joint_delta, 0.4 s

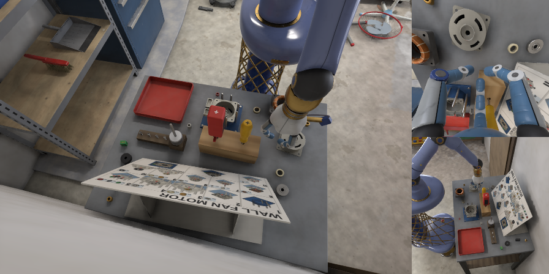R joints -13 39 -6 107 5 34 29, 504 62 93, -1 -2 -100, 91 -41 0, 21, tips 0 -22 144, 14 8 143, -14 8 143. Torso joints 594. Base. Camera 823 -60 688, -41 -14 -90, -23 97 -5

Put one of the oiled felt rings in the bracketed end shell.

R523584547353460557381516t500496502i508505503m491505503 B500500500
